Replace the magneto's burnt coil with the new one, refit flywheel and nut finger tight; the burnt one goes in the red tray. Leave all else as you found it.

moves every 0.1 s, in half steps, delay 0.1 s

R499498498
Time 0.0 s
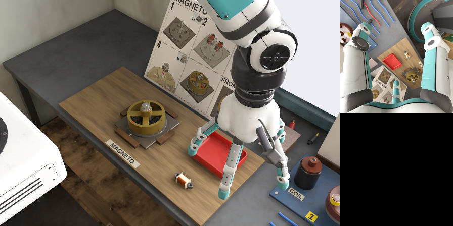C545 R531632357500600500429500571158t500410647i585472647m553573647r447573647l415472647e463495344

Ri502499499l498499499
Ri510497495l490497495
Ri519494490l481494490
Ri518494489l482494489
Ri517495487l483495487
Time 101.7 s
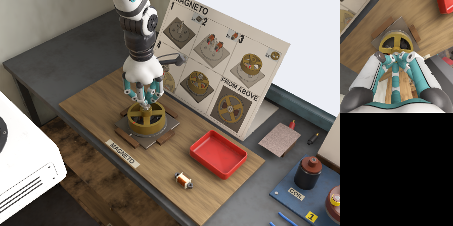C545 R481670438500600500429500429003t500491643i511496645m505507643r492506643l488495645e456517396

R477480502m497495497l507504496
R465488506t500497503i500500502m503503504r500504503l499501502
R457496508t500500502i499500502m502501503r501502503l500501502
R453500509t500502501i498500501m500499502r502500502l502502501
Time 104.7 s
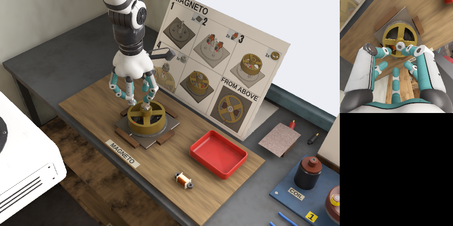C545 R476668439500600500429500429046t500468646i531492647m516525647r481525647l470491646e453516397

R519500493
R519500493
R517502494i499500500m501500500r501500500
R518502496
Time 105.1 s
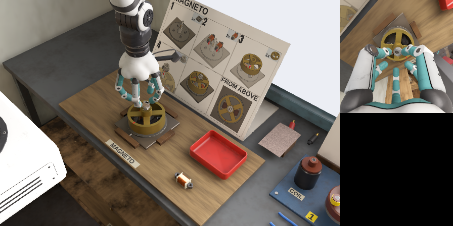C545 R480669439500600500429500429046t500469647i530491647m517525647r481525647l470491646e455517396

R513500496
R506498495
hold
hold
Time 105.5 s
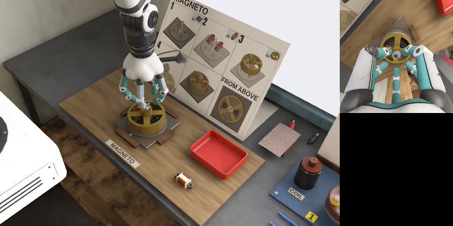C545 R481669438500600500429500429045t500469647i530491647m518525647r482525647l470491646e457517396

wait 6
R499502498
R499508498
R499510498
R501510497
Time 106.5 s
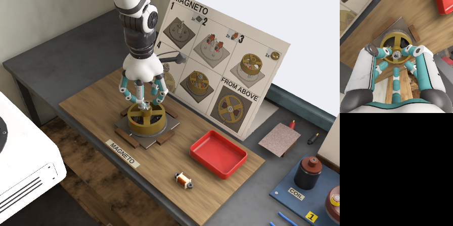C545 R481671438500600500429500429045t500469647i530491647m518525647r482525647l470491646e457518397

R501508497
R501508497
R499508498
R498510496
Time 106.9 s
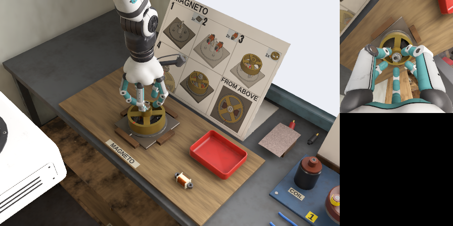C545 R481673438500600500429500429045t500469647i530491647m518525647r482525647l470491646e458520398

R498510496
R498508496
hold
R501500497
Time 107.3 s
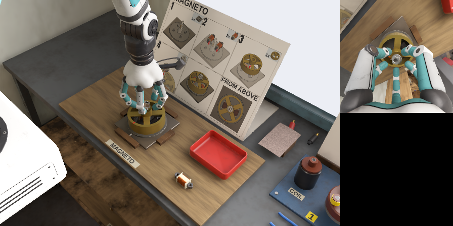C545 R481675438500600500429500429045t500469647i530491647m518525647r482525647l470491646e458521399

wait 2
Rt500502500i497500500m499498500r501499500l501500500
Rt500506500i494501500m497495500r503496500l505501500
Rt500509500i491502500m495493500r505493500l508502500
Rt500505500i494502500m497495500r506492500l510503500
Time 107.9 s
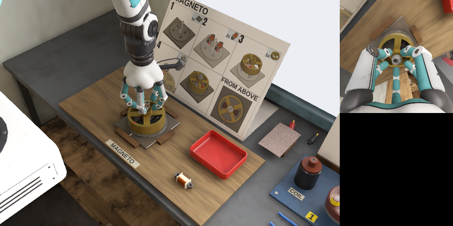C545 R481675438500600500429500429036t500475647i524492647m515521647r484521647l474492647e458521399

Rt500506500i494502500m496495500r503496500l505501500
Rr503496500l505501500
Rt500504498i494502497m496495497r503496498l504501498
Rt500502500i498501499m499498499r501499500l501501500
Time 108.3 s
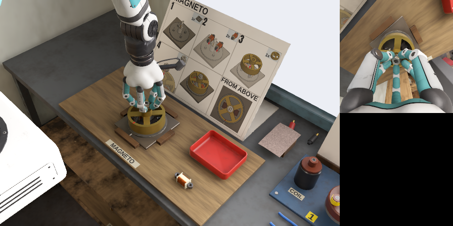C545 R481675438500600500429500429023t500481646i518494647m511516646r489516646l481494646e458521399

Rl501500500
Rr500500501l500500501
hold
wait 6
R499498498500506500500
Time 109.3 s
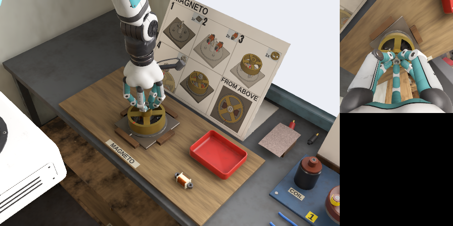C545 R481675438500600500429500429021t500481647i518494646m511515646r489515647l482494647e458521399

R498500496500512500500
R500502496500516500500
R500500496500516500500
R499500498500516500500
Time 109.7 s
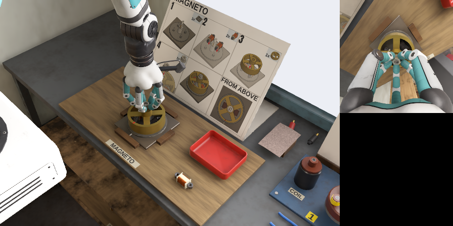C545 R481676438500600499422500437021t500481647i518494646m511515646r489515647l482494647e458522399

R499500498500514500500
R501500497500508500500
hold
hold
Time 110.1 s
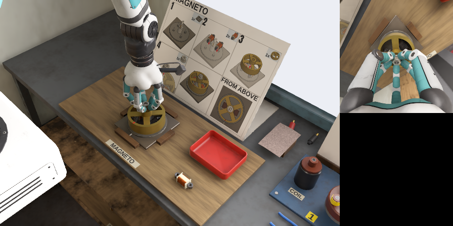C545 R481676438500600499418500442021t500481647i518494646m511515646r489515647l482494647e458522399

R498498496
Rt500502500i499500501r502498500l502501500
Rt500506500i496501501m497497501r504495500l505502500
Ri495502500l505502500
Rt500500499i499500499m497496500r501499499l501500499
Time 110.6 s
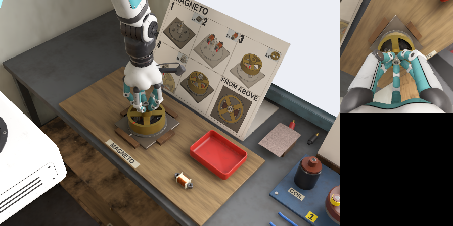C545 R481676438500600499418500442018t500483648i517495648m510514647r490514648l484495647e458522399

Rt500504497i495501497m498496497r504494496l505501497
Rt500508496i491503495m495493495r507490494l510503495
hold
Rr506491495
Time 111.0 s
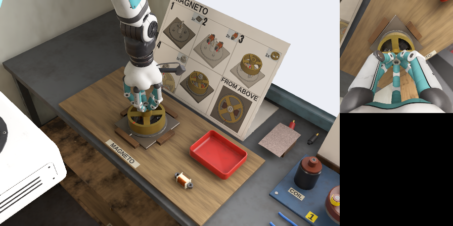C545 R481676438500600499418500442016t500484647i515495647m510513647r491513648l484495647e458522399

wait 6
Ri493502497l508504495
hold
R501498497
R501496497
R499494498
R499492498
hold
R501490497m494494495r505490494l509504495
R500488496
hold
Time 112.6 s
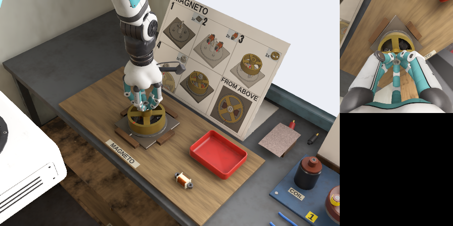C545 R481675438500600499418500442016t500484647i515495647m510513646r491513648l485495647e458521399

hold
hold
R499498498
hold
hold
Ri493501497m494495496
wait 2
R501494497
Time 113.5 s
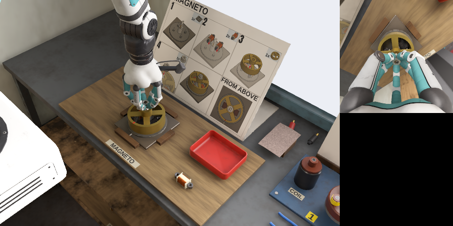C545 R481674438500600499418500442016t500484647i515495647m509513646r491513648l485495647e458521399

hold
R499494498
R499494498
R501492497
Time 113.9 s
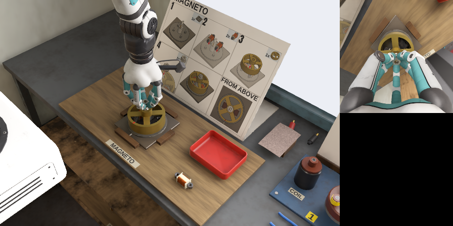C545 R481673438500600499418500442016t500484647i515495647m509513646r491513648l485495647e457520398

R501492497
R501492497
hold
R501494497
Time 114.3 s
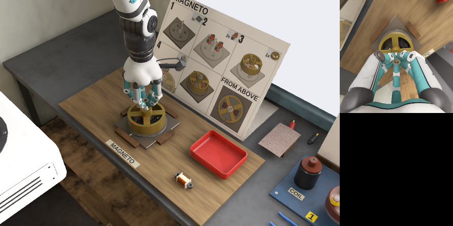C545 R481672438500600499418500442016t500484647i515495647m509513646r491513648l485495647e457519398

R499492498
R499492498
R501494497
R501494497
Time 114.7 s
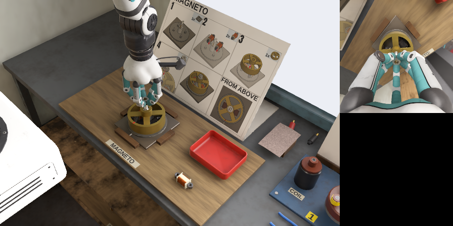C545 R481671438500600499418500442016t500484647i515495647m509513646r491513648l485495647e457518397

R501494497
hold
hold
Rt500508496i494501497m495496497l509503495
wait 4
R496496497
R491494500
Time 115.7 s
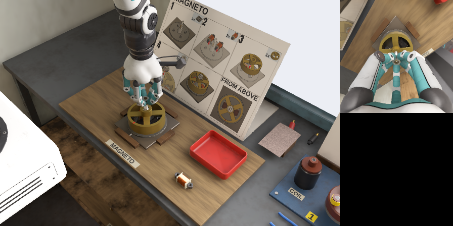C545 R481671438500600499418500442016t500484647i515495647m510513646r491513648l485495647e457518397

R487494500
R487496500
R485496501
R483494502
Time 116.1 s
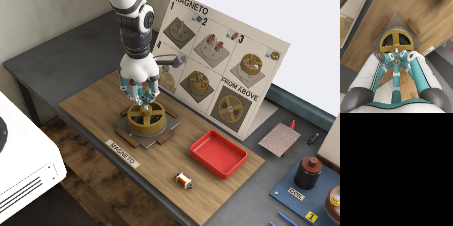C545 R478670439500600499418500442016t500484647i515495647m510513646r491513648l485495647e455517397

R479496502
R475498503
R473500504
R470502506
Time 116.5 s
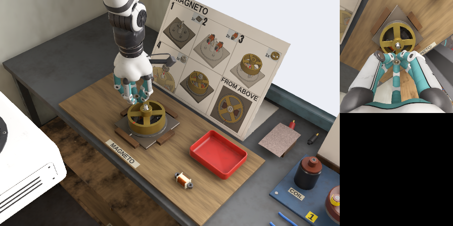C545 R473670440500600499418500442016t500484647i515495647m510513646r491513648l485495647e452517398

R467504505
R465504506
R461506506
R459508507
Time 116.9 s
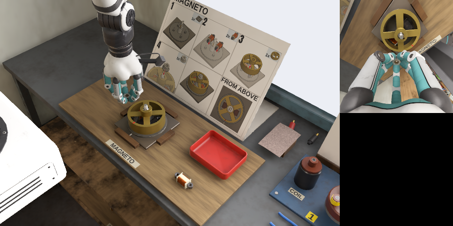C545 R466671442500600499418500442016t500484647i515495647m510513646r491513648l485495647e448517401

R457510508
R458510509r505489494l508504496
R457508508
R459508507
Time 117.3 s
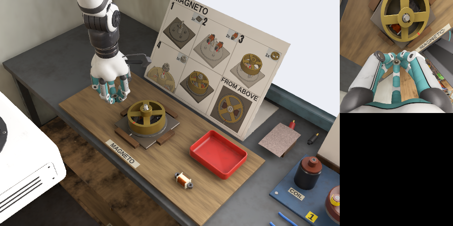C545 R457674444500600499418500442016t500484647i515495647m510513646r491513648l485495647e442519404

R459510507
R461514508
R467520505
R473528504
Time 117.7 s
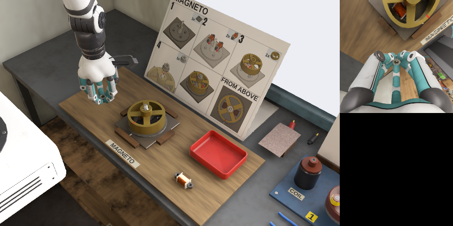C545 R448677446500600499418500442016t500484647i515495647m509513646r490513648l484495647e438521407

R483530502
R491532500
R497530499
R499528498i495500498
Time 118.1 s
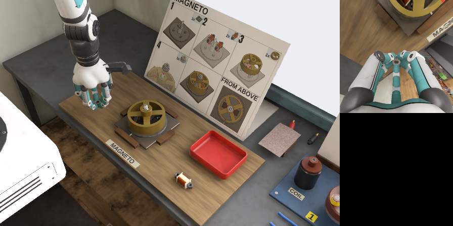C545 R445684447500600499418500442016t500484647i515495647m509513646r490513648l484495647e437527411

R501524497
R501520497
R500518496
R499516498
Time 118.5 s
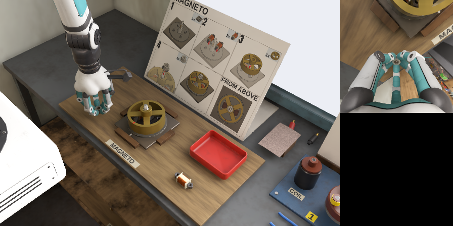C545 R445690447500600499418499442016t500484647i515495647m509513646r490513648l485495647e438531413

R499512498502500499500
R499510498
R501508497
R501506497
